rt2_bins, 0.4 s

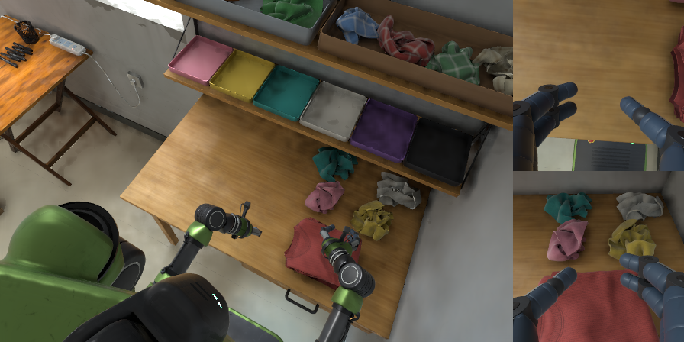R 548 -164 976, 79 0 -62, 5 -100 7, 45, tips 0 -32 146, 12 31 147, -12 31 146. L 447 139 896, 42 0 -91, 0 -100 0, 45, tips 0 32 145, 12 -30 147, -12 -31 147. Base. Camera 79 -77 2017, 45 22 -86, 46 -89 1

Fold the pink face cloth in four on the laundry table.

0 128 128 126 128 128 128 164 128 128 128 128 128 128 128 128 128 128 128 126 128 128 128 163 128 128 128 128 128 128 128 128 128 128 128 128
